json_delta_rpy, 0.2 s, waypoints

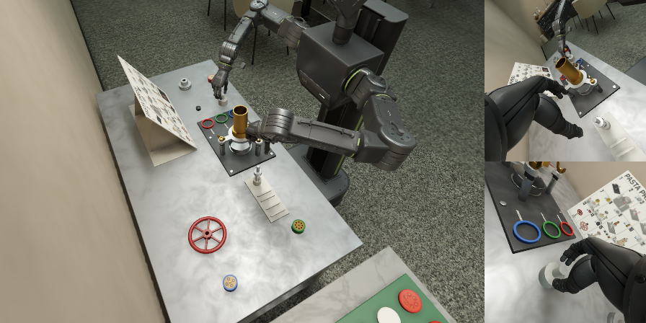R 395 -312 55, 0 0 -100, 87 49 0, 34, tips 13 16 104, 20 62 105, 6 63 105, -8 34 56, -18 33 50. L 488 176 249, 0 0 -100, 2 100 0, 66, tips 12 0 105, 20 -79 106, 5 -79 106, -8 -34 56, -18 -33 50. Base. Camera 816 653 916, -29 -53 -80, -88 48 0

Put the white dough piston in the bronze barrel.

{"right": {"position": {"x": 0.4, "y": -0.3, "z": -1.8}, "grip": 0.43, "index": {"index_x": 0.0, "index_y": 0.6, "index_z": -0.2}, "middle": {"middle_x": 0.0, "middle_y": -0.3, "middle_z": 0.0}, "ring": {"ring_x": 0.0, "ring_y": -0.3, "ring_z": -0.3}, "little": {"little_x": 0.0, "little_y": -0.1, "little_z": -0.6}}, "left": {"position": {"x": 0.0, "y": 0.1, "z": 0.0}, "thumb": {"thumb_x": 0.1, "thumb_y": 0.5, "thumb_z": 0.0}, "index": {"index_x": 0.0, "index_y": 0.1, "index_z": 0.0}, "middle": {"middle_x": 0.0, "middle_y": 0.1, "middle_z": 0.0}, "ring": {"ring_x": 0.0, "ring_y": 0.0, "ring_z": 0.3}, "little": {"little_x": 0.1, "little_y": 0.0, "little_z": -0.1}}, "base": {"forward": 0.0, "left": 0.1, "turn_left": 0.0}}
